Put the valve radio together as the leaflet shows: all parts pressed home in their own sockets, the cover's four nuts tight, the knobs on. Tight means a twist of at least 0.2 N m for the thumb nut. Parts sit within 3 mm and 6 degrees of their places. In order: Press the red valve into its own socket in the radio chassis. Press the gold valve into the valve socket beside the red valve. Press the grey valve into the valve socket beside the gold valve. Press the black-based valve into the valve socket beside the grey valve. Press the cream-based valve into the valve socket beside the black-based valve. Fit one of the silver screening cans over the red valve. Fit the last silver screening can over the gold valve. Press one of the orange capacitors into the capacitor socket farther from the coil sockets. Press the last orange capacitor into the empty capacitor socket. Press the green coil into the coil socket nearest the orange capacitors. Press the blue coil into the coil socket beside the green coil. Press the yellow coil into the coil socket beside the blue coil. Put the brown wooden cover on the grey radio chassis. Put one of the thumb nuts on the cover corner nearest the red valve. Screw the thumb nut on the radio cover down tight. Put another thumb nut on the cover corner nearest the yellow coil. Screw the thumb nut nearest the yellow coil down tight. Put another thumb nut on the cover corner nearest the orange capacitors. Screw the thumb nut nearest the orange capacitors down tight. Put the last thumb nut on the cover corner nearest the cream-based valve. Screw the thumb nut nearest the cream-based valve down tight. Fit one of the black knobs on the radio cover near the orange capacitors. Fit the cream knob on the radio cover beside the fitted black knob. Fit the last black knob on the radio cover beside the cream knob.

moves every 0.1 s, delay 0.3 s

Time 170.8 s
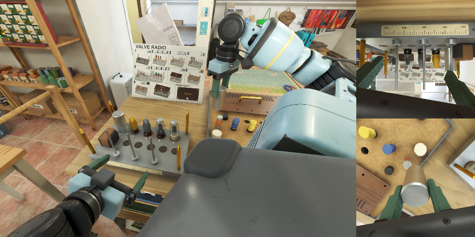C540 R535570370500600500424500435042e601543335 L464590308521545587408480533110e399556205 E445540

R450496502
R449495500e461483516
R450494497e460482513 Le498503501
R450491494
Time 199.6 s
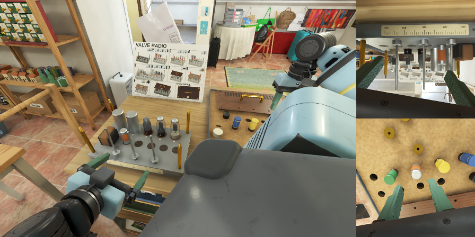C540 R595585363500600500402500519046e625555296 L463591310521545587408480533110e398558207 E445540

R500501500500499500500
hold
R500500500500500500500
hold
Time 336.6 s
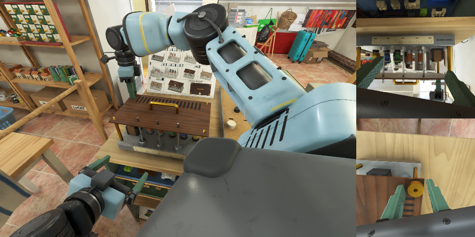C540 R453583388500600500489500599039e518520348 L464595309520545587408480532110e401561206 E445540

R500501500500469500500
R500500500500469500500
R500499501500469500500
R500500501500469500500
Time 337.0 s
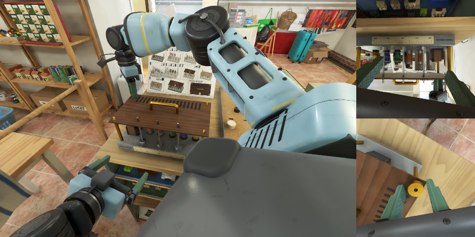C540 R453583388500600500448500585039e519521348 L464595309520545587408480532110e401561206 E445540

R500500500500469500500
R500500499500469500500
R500500499500469500500
R500500500500469500500
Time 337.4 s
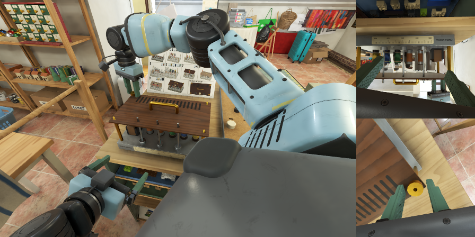C540 R453583389500600500415500553039e519522349 L464595309520545587408480532110e401561206 E445540

R500500500500469500500
R500500500500469500500
R500500500500468500500
R500500501500469500500
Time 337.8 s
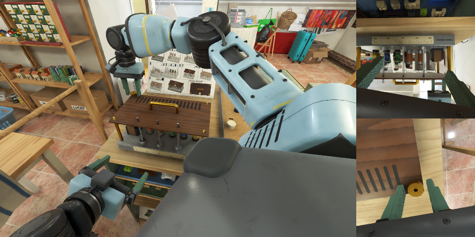C540 R453583388500600500400500509039e519523349 L464595309520545587408480532110e401561206 E445540

R500500501500469500500
R500500500500469500500
R501501500500469499500
R500501499500469499500
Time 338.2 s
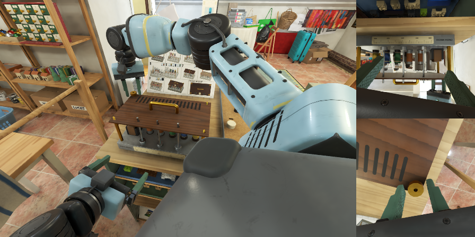C540 R453583388500600500407500463039e520524350 L464595309520545587408480532110e401561206 E445540

R499500499500469500500
R500499500500469500500
R501500501500469500500
R500500500500469500500
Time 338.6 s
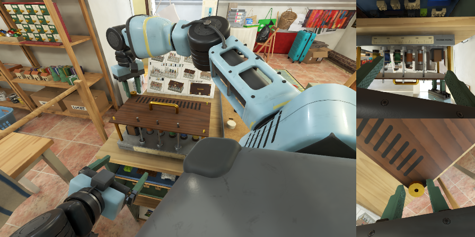C540 R453584388501600500433500426039e519525350 L464595309520545587408480532110e401561206 E445540

R500500500500469500500
R500500499500468500500
R500500500500475500500
R499500500
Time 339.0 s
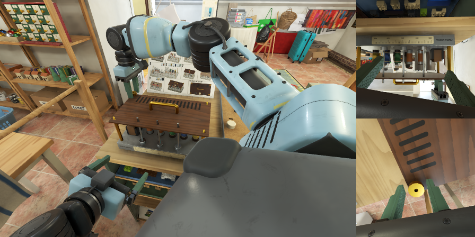C540 R453583389500600500473500404039e520526350 L464595309520545587408480532110e401561206 E445540

hold
R500500500500500500500
R500500500
hold
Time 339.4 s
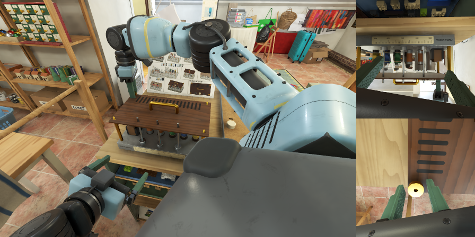C540 R453583389500600500507500400039e520526350 L464595309520545587408480532110e401561206 E445540

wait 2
R500500500500500500497
hold
R500500500500500500497
R500500500500500500497
R500500500500500500497
R500500500500500500497
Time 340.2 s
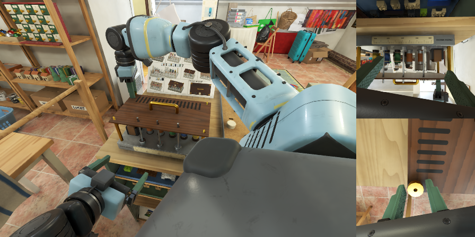C540 R453583388500600500507500400036e520526350 L464595309520545587408480532110e401561206 E445540

R500500500500500500497
R500500500500500500497
R500500500500500500497
R500500500500500500497
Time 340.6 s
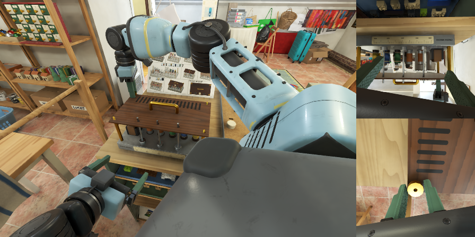C540 R453583388500600500507500400030e520526350 L464595309520545587408480532110e401561206 E445540

R500500500500500500497
R500500500500500500497
hold
hold
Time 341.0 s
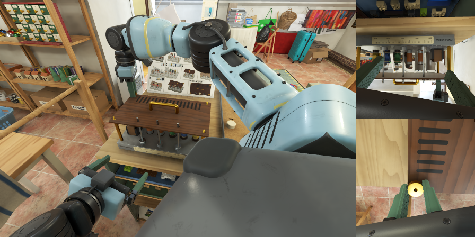C540 R453583388500600500507500400025e520526350 L464595309520545587408480532110e401561206 E445540

hold
R500500500500500500497
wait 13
R500500500500503500500
R500500500500510500500
R500500500500514500500
R500500500500512500500
hold
hold
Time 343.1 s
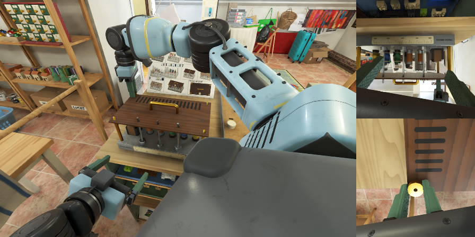C540 R453583388500600500498500400025e520526350 L464595309520545587408480532110e401561206 E445540

hold
R500500500500500500514
hold
hold
hold
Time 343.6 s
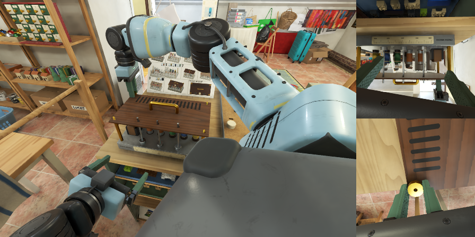C540 R453583388500600500490500400025e520526350 L464595309520545587408480532110e401561206 E445540

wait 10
R500500500500500500497
hold
R500500500500500500497
hold
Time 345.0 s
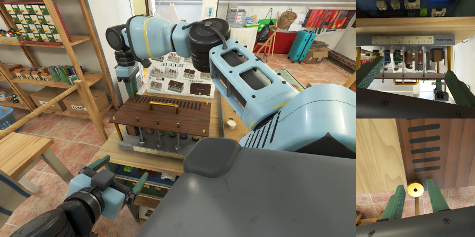C540 R453583388500600500490500400038e520526350 L464595309520545587408480532110e401561206 E445540

R500500500500500500497
hold
R500500500500500500497
hold
